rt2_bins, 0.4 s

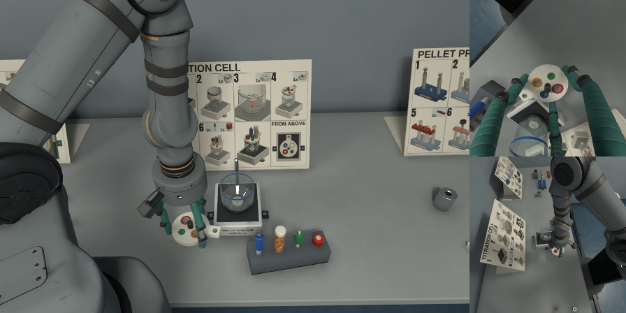R 381 -76 59, 0 0 -100, -9 100 0, 84. Base. Camera -68 -196 702, 73 2 -69, 0 -100 -3

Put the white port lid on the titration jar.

0 129 126 153 128 128 165 110 128 128 128
